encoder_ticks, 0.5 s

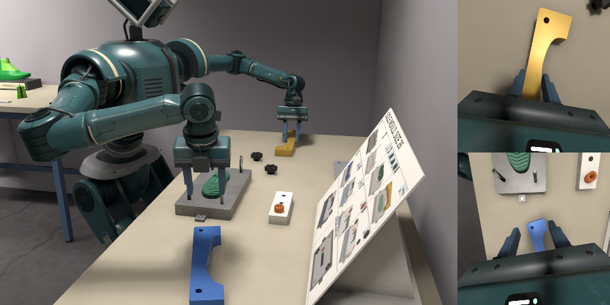R joints 71 63 -61 95 -80 100 -82, 443 -312 123, -12 27 -96, 91 42 1, 58. L joints 36 85 -48 104 -78 69 -63, 390 389 26, 9 -35 -93, -97 -23 -1, 33. Torso joints 377. Base. Camera 869 -1013 484, -44 84 -33, 89 46 -2
2855,2760,1353,3131,1134,3187,1119,58,2463,3016,1499,3236,1163,2832,1326,33,377,0,0,2048

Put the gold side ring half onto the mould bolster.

2909,2738,1297,2884,1024,3206,831,55,2465,3015,1500,3235,1165,2838,1322,0,375,0,0,2048
